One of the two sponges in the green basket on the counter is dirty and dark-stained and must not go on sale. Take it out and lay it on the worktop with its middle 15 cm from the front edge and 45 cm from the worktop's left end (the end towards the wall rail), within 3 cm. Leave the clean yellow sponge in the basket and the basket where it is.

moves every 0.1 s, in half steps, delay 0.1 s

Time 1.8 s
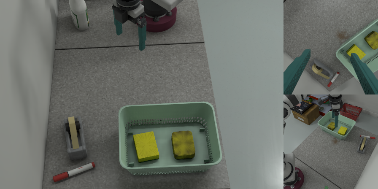C555 R490737464500600500574500432080

hold
R507506493500498500500
R516516482499494501500
R530532467496488501500
R543548455496478501500
R550556445493472501500
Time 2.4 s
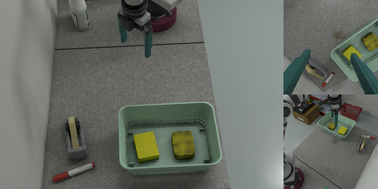C555 R495743459499600499578500438080

R555560441493470501500
R555562438493470501500
R552564438493470501500
R553564437490470501500
R555564436490468501500
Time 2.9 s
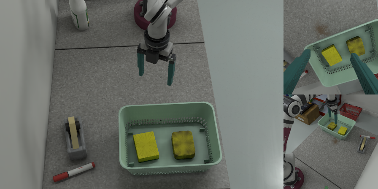C555 R510760443499600494593499462080

R555566438490468501500
R553570443490470501500
R550572445492470500500
R547572445492470500500
R537570452490472501500
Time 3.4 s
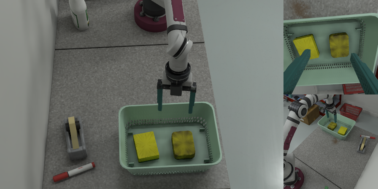C555 R524779428500599488600499490080

R528566460493474501500
R518552472494482500500
R509538483494490500500
R503524492497494500500
hold
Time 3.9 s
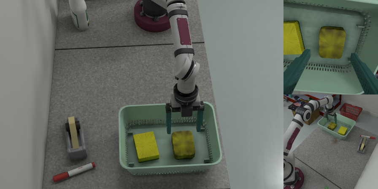C555 R530793420501599484600500507080

hold
R501502499
R501514499
R503530497497500500500
R503552494
R505564490
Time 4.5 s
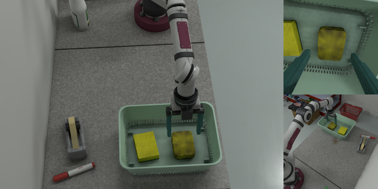C555 R530797420502598483600500508080

R503558489
R500544492
R499528493
R499516496499500501472
R500510497
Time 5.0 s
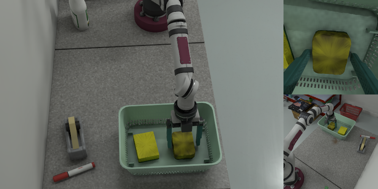C555 R531810418502598482600500508080

R500506500
R500502500
hold
hold
hold
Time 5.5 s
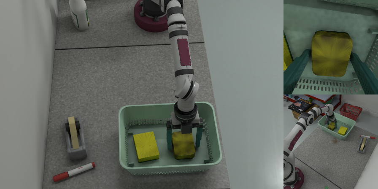C555 R531812417501598482600500508080

hold
hold
R500500500500500500496
hold
hold
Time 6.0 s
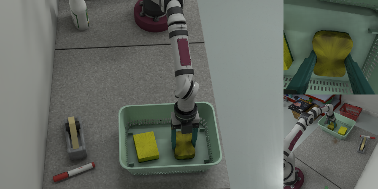C555 R531812417501598482600500508052

R500484503
R500500500
hold
R500506500500500500503
R500500500
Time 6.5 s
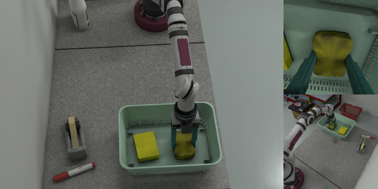C555 R531812417501598482600500508052

hold
R500500500500500500492
R499488501
R498470504
R498444510
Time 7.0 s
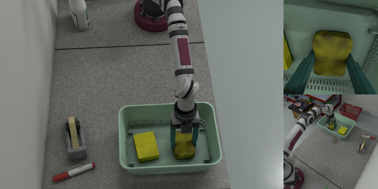C555 R531811417501598482600500508053

R499418520
R497406535
R500534492
hold
R500530492500500500505
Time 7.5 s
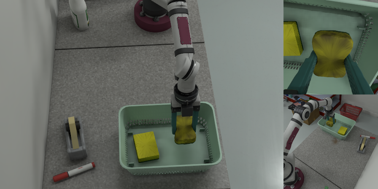C555 R530800420501598481600500508050

hold
hold
R500500500500500500492
R500500500500500500490
hold
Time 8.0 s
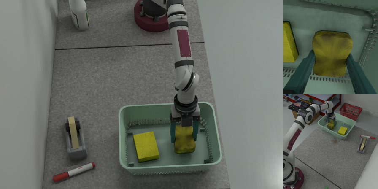C555 R530804419501598482600500508057

R500502500500500500492
hold
hold
hold
R500484500
R500500500
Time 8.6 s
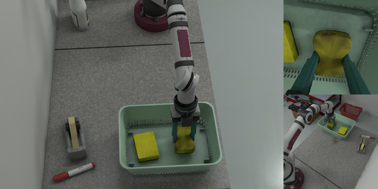C555 R530804419501598482600500508044

R500512500500500500504
hold
hold
R500498500500500500496
R500498500500500500504
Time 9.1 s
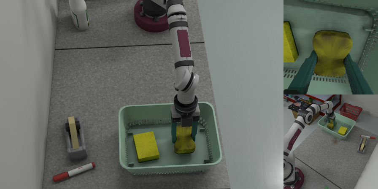C555 R530804419501598481600500508050

R500490503
R500478506
R499456514503500500500
R499434525
R497424544503500500500
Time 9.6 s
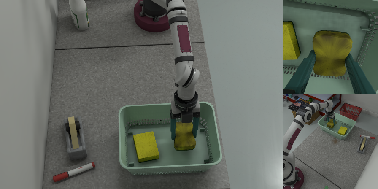C555 R530799420501598482600500508055

R496424566506500500500
R492442583
R488464593506500500500
R485484601508500500500
R487500607
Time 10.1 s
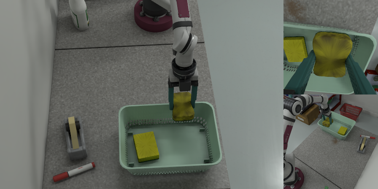C555 R528782439501599483600500508055

R487512607507500502500
R486520606508500500500
R486528603508500500500
R489536597
R491546593
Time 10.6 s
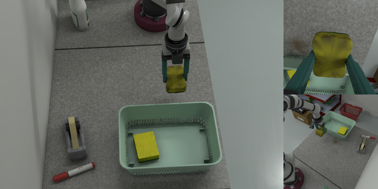C555 R525786467501599488600500508055

R492556589504500502500
R494564579
R495570565
R495566548
R497556530
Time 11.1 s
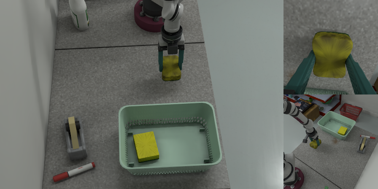C555 R523802489501599489600500508055

R498542513
R497530506
R497516503
hold
R500502500
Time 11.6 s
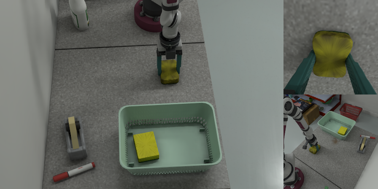C555 R522812493501599490600500508055

hold
R500500500
R500500500500500500525
R500500500
R500498500
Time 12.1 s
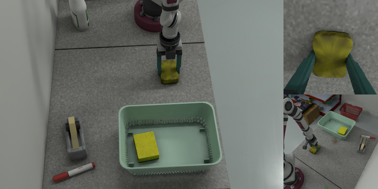C555 R522813493501599490600500508056

R500496500
R501496499
R501490499
R501478501
R500456503
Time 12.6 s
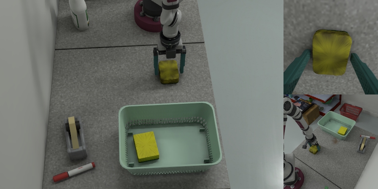C555 R522810493501599490600500508080

R500434503
R500416503
R500402506
R500412506
R498436504
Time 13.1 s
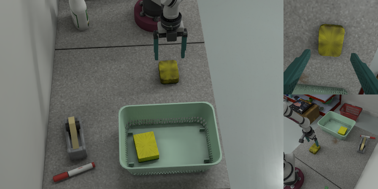C555 R522789494501599489600500508080

R500464503
R500486500
hold
hold
hold
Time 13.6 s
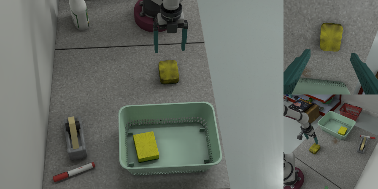C555 R522782495501599490600500508080

hold
hold
hold
hold
hold
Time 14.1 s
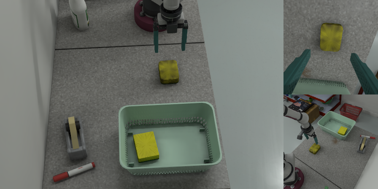C555 R522782495501599490600500508080

hold
hold
hold
hold
hold
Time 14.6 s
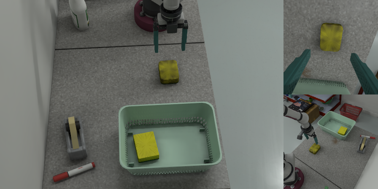C555 R522782495501599490600500508080

done
